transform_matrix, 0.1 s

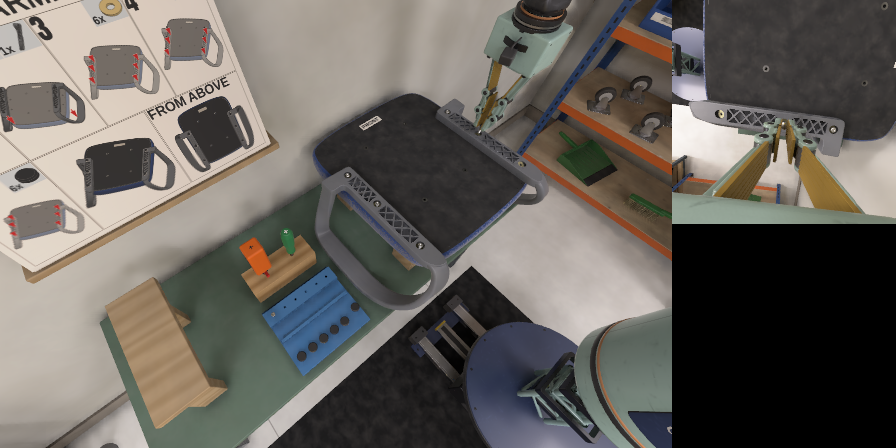R -156 -667 275, 0 0 -100, -1 -100 0, 9. Base. Camera 544 -409 841, -31 -39 -87, -78 63 -1
matrix: 1.000 -0.009 -0.001 -0.156 -0.009 -1.000 0.002 -0.667 -0.002 -0.002 -1.000 0.275; gripper: 0.009
base: 0.000 0.000 0.000

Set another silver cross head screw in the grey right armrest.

matrix: 1.000 -0.009 -0.001 -0.157 -0.009 -1.000 0.001 -0.667 -0.001 -0.001 -1.000 0.269; gripper: 0.000
